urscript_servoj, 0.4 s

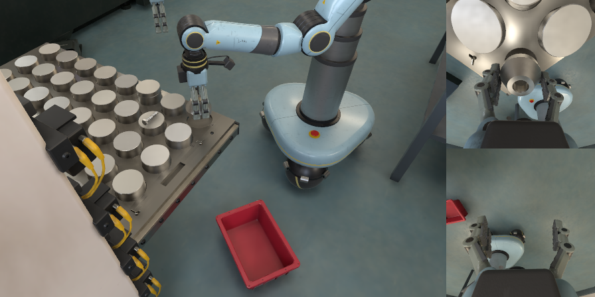R joints 51 0 55 0 -98 0, 629 -241 627, 0 0 -100, 0 -100 0, 104. L joints 37 1 74 1 -103 0, 567 246 604, 0 0 -100, 0 -100 0, 71. Torso joints 277. Camera 652 953 1204, -15 -66 -74, -97 22 -1
servoj([0.8843, -0.0005, 0.9591, -0.0006, -1.7054, 0.0005]) # right
rq_move(0) # right
servoj([0.6530, 0.0100, 1.2828, 0.0089, -1.7938, -0.0050]) # left
rq_move(81) # left
set_torso([0.277])

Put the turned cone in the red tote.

servoj([0.8831, -0.0004, 0.9612, -0.0005, -1.7060, 0.0004]) # right
servoj([0.6351, 0.0203, 1.3240, 0.0185, -1.8166, -0.0072]) # left
rq_move(104) # left
